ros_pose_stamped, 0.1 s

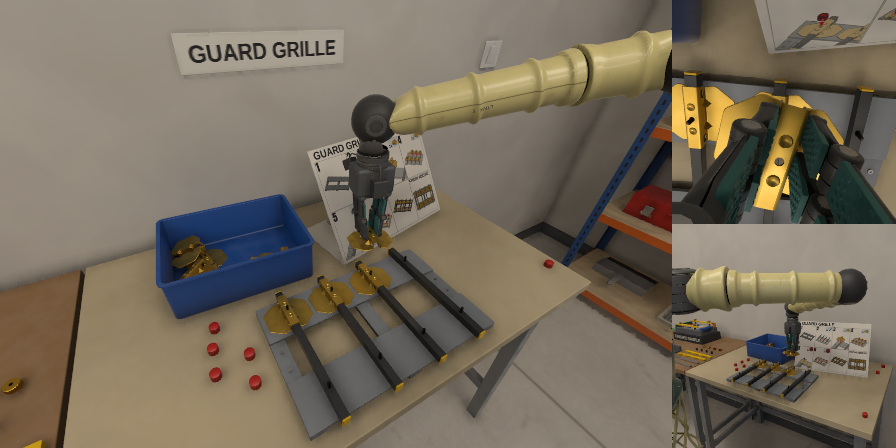R 513 -614 153, -3 3 -100, -76 -65 0, 20. Base. Camera 374 -73 555, 30 -75 -58, -92 -38 1
pose: {position: {x: 0.5129, y: -0.6139, z: 0.1535}, orientation: {x: -0.909, y: 0.416, z: 0.023, w: 0.008}}
gripper: {position: 0.0197}
base: {forward: 0.0000, left: 0.0000, turn_left: 0.000}

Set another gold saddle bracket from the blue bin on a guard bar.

pose: {position: {x: 0.4810, y: -0.6391, z: 0.1414}, orientation: {x: -0.925, y: 0.379, z: 0.014, w: 0.005}}
gripper: {position: 0.0004}
